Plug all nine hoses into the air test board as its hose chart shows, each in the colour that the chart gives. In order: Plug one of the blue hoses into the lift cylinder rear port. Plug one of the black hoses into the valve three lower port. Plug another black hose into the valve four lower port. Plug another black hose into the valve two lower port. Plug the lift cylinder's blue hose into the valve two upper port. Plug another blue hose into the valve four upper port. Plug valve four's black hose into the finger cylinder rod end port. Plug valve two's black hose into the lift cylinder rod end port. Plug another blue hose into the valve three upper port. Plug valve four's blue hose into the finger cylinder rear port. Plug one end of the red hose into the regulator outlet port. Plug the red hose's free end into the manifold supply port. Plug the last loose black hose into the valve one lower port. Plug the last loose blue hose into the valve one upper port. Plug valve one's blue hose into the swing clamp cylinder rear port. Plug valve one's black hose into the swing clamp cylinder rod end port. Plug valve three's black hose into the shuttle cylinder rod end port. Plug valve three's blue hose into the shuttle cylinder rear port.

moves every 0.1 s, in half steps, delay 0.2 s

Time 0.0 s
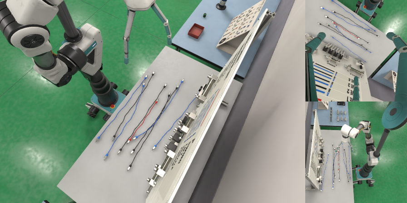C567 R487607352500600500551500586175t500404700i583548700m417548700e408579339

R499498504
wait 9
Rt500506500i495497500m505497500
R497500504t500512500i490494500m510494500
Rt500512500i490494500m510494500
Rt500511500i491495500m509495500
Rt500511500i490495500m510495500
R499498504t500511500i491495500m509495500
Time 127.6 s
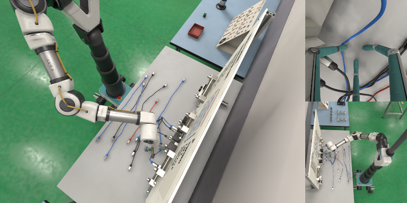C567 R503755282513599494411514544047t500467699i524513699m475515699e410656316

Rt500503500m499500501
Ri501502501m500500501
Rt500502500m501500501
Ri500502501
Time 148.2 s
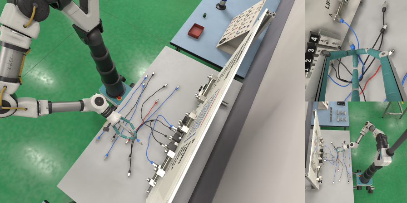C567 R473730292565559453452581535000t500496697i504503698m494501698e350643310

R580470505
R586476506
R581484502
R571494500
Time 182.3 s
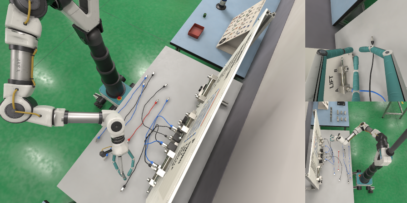C567 R464720241509567426496574567020t500484700i514508700m485508700e372645305

R503574482504538503500
R506574489502532502500
R507570493502524500500
R507556497502518500500
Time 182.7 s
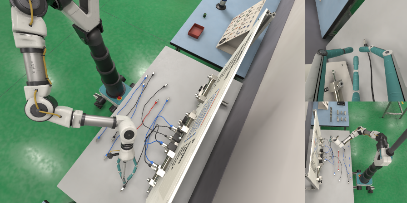C567 R463733237489569428511573568020t500484700i514508700m485508700e387654310

R504538501
R502520502500506500500
hold
hold
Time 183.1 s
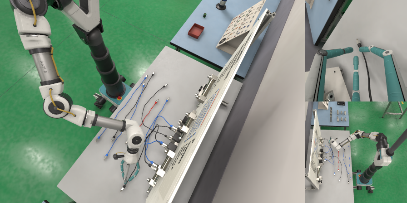C567 R464744236480570431519572567020t500484700i514508700m485508700e398659315

R500498502
hold
hold
R499510494500502500500
R496524485500504500500
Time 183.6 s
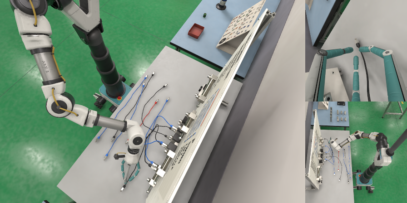C567 R464745236480570431520572567020t500484700i514508700m485508700e399660315

R495536479
R495540479500504500500
R494534483
R495526489
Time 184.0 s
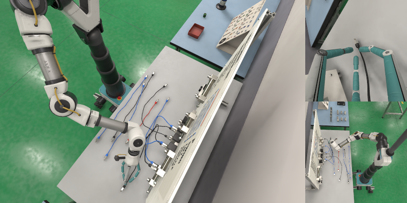C567 R463749234479570432521572566020t500484700i514508700m485508700e402661317

R497514495
R496506499t500503500i496498500m503499500
R498502502t500506500i495497500m505497500
R497502504i495497500
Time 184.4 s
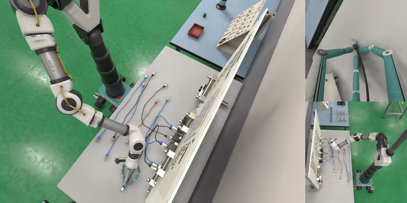C567 R463754231478570432522572566020t500484700i514508700m485508700e407662320

R499502504t500502499i497499499m502499499
R499502504t500506498i491495497m508496497
Rt500501500i499500500m502499500
Ri499499500m501500500
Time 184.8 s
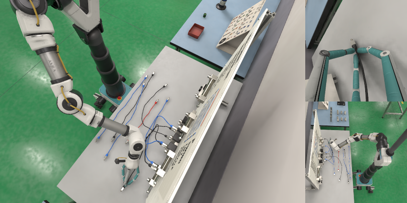C567 R462755231478570432522572566008t500490699i509505700m490505700e407663320

Rt500507498i490495496m508495497
Rt500514494i482490491m517490492
Rt500519492i476486488m523487489
hold
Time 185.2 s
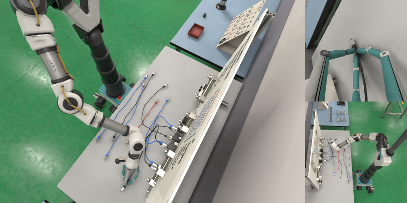C567 R462755231478570432522572566004t500492699i507504699m493504699e407663320

hold
hold
R500492502
R497484504500496500500
R495474505498490500500
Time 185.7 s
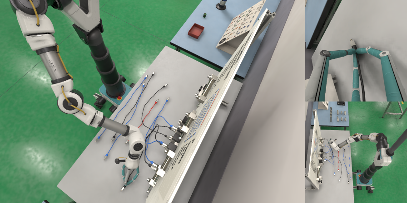C567 R462755231478570432522572566001t500493699i507503699m494502698e407663320

R491464509498480500500
R484458512498470500500
R482452516498460498500
R483454520502456500500e389456454
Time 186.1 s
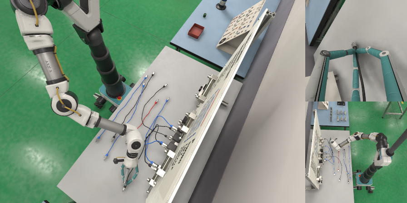C567 R462752232483569430517572567001t500493699i507503699m494502698e402662318

R485454520508454501500
R491460519518456505500
R495464518523460507500
R500464516527462510500
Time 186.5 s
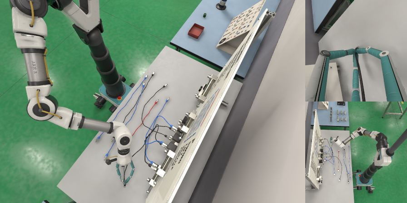C567 R461745234500571429500571571001t500493699i507503699m494502698e384656310

R504466517529462510500
R504466515531462511500
R504468515531462511500
R504468515531462511500
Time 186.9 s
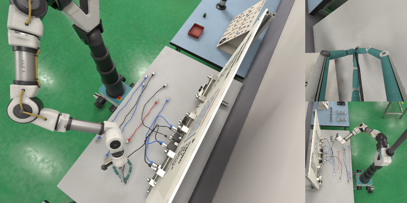C567 R462740237510581442480559578001t500493699i507503699m494502698e374646305

R504468515531462511500
R504468515531462511500
R504468515529462510500
R506472515525462508500
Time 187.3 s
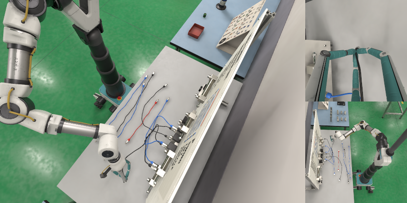C567 R463737240516590459460543581001t500493698i506504699m494501698e371638301

R506474515518464503500
R506480515505464493500
R506486517494466485500
R503490519487466478500
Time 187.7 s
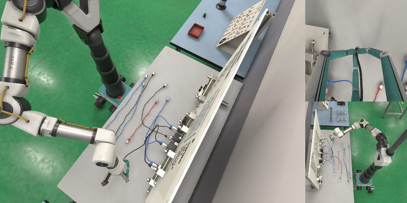C567 R464733243520595475442532575001t500493698i506504699m494501698e372633299

R503492519482468473500
R505494519480468469500
R507496519478466469500
R507494519478466469500
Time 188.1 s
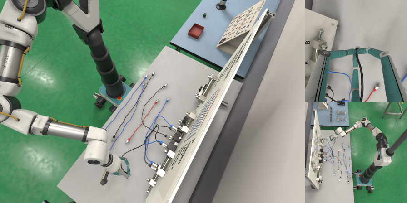C567 R466731245535590473433544560001t500493698i506504699m494501698e364630300

R510496518478466469500
R512496516478468469500
R514498514480470471500
R521500507484474473500
